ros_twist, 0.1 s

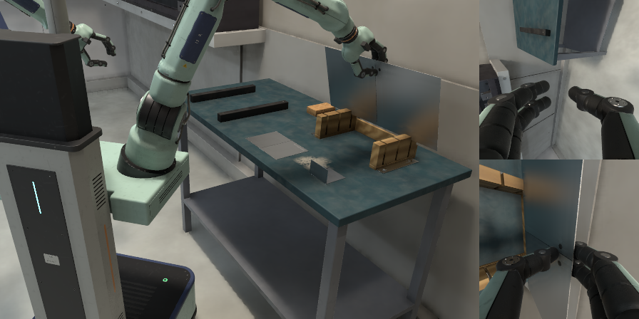R 463 -814 1089, 53 -53 -66, 46 -47 76, 0, tips 0 -11 175, 15 9 177, -15 9 177. L 566 247 1024, 64 -37 -67, -58 33 -74, 30, tips 0 27 177, 15 -25 178, -15 -25 178. Camera -994 -728 1451, 86 22 -45, 25 -97 1

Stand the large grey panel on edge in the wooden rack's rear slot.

right_twist: {linear: {x: 0.037, y: -0.034, z: -0.009}, angular: {x: 0.30, y: 0.25, z: 0.01}}
right_gripper: {position: 0.000}
right_thumb: {thumb_x: 0.000, thumb_y: 0.000, thumb_z: 0.000}
right_index: {index_x: 0.000, index_y: 0.000, index_z: 0.000}
right_middle: {middle_x: 0.000, middle_y: 0.000, middle_z: 0.000}
left_twist: {linear: {x: 0.000, y: 0.001, z: 0.000}, angular: {x: 0.00, y: 0.00, z: 0.00}}
left_gripper: {position: 0.030}
left_thumb: {thumb_x: 0.000, thumb_y: 0.000, thumb_z: 0.000}
left_index: {index_x: 0.000, index_y: 0.000, index_z: 0.000}
left_middle: {middle_x: 0.000, middle_y: 0.000, middle_z: 0.000}
